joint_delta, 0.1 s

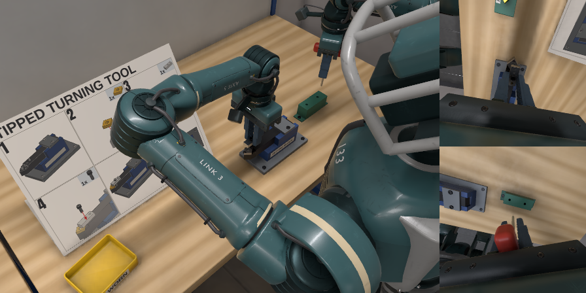R joints 100 65 -79 119 -76 105 -151, 373 -271 159, 0 0 -100, 47 -88 0, 17. L joints 111 14 -102 106 -72 79 -3, 368 -10 100, 0 0 -100, 100 -2 0, 16. Torso joints 329. Base. Camera -57 495 785, 49 -46 -74, -68 -73 1

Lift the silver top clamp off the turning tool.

R500500500500500500500483 L502563496525497512463484
